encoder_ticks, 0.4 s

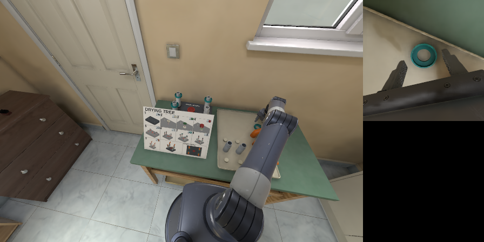R joints 28 81 24 -2 70 24, 670 -330 48, 6 -7 -100, -78 -62 0, 72. Torso joints 509. Base. Head 10 51. Camera 17 165 769, 63 11 -77, 17 -99 0
2365,2975,2316,2025,2843,2323,72,509,0,0,2048,2158,2623

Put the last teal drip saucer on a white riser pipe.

2370,3051,2178,2047,2958,2346,72,509,0,0,2048,2157,2623
